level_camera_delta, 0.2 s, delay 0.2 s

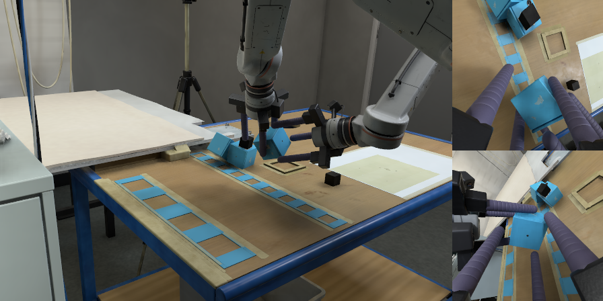R 152 297 970, -74 33 58, 63 6 77, 81. L 98 311 1006, 10 90 41, 82 -31 48, 71. Camera 435, 1 32 95, 100 -3 0

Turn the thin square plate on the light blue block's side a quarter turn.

R500500500500500500485 L500500500500500500484
